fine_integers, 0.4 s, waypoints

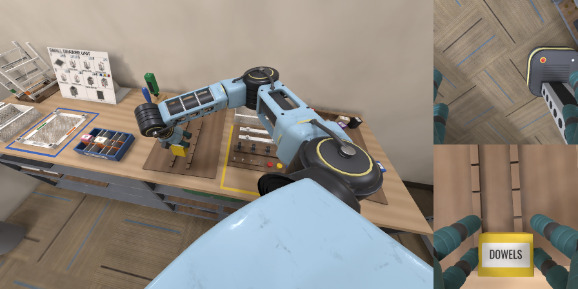R 486 -179 938, 26 -34 -90, -79 -61 0, 44, tips 18 -30 131, 19 30 131, -19 32 131, -19 -32 131. L 378 426 1142, 0 0 -100, 0 -100 0, 112, tips 19 66 131, 19 -66 131, -19 -66 131, -19 66 131. Base. Head -41 53. Camera 109 -49 1399, 45 -40 -80, -66 -75 0
48605,-17931,93800,25930,-12771,5791,4405,1819,-3013,13140,1857,3012,13119,-1857,3173,13123,-1857,-3176,13120,37789,42599,114209,31404,-9,-37,11170,1857,6606,13106,1857,-6612,13102,-1857,-6613,13102,-1857,6607,13104,0,0,0,-7242,9210

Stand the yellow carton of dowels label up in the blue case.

48553,-17862,93870,25926,-12768,5795,4440,1823,-3027,13143,1857,3038,13124,-1857,-726,11621,-1857,721,11618,37731,42676,114200,31395,-10,-35,11170,1857,6606,13106,1857,-6612,13102,-1857,-6613,13102,-1857,6607,13104,1252,919,1,-7214,9202
